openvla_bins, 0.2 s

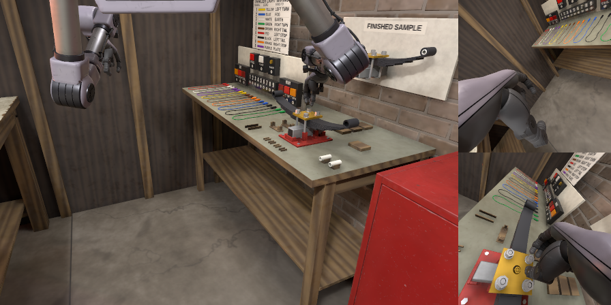R 332 -210 1265, 0 91 41, -10 -41 91, 26, tips 15 26 124, 22 68 125, 5 67 125, -11 40 66, -27 38 60. L -448 -307 1187, 0 91 42, 0 42 -91, 38, tips 15 -10 115, 24 -82 117, 5 -43 74, -11 -40 66, -27 -38 59. Base. Camera 1353, -1 -91 -41

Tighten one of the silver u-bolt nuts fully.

133 132 141 126 144 136 70 128 128 128 128 128 128 128 128 128 128 128 128 128 128 128 128 128 128 128 128 128 100 128 128 128 128 128 128 128 128 128 128 128 128 128 128 128 128 128 128
